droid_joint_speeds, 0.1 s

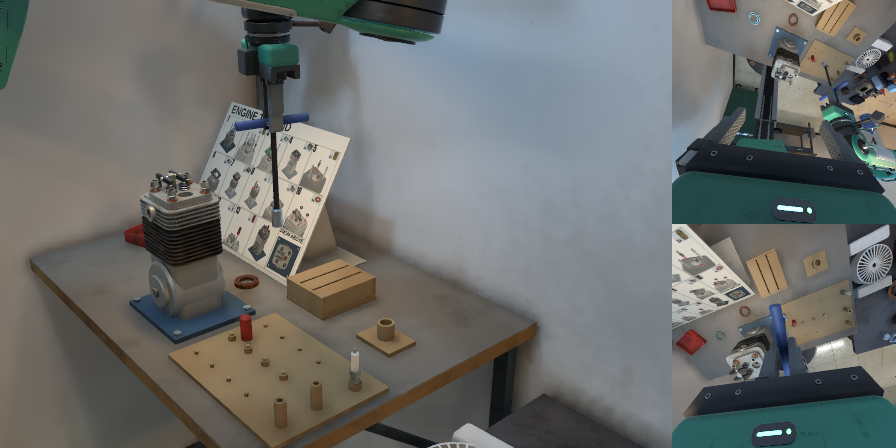R joints 70 60 -81 126 77 -89 -90, 454 -260 342, 0 0 -100, -42 -91 0, 13. L joints 112 -3 -119 50 -27 103 -135, 604 -61 558, -55 -7 -83, -1 -100 9, 110. Torso joints 821. Base. Camera -347 -987 610, 74 56 -38, 60 -80 -1

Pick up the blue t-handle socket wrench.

[0.34, -0.40, -0.07, 0.18, 0.23, -0.22, -0.80, 1.00, -0.01, 0.00, 0.00, 0.00, 0.00, -0.01, 0.00, 0.00, 0.005, 0.000, 0.000, 0.00]
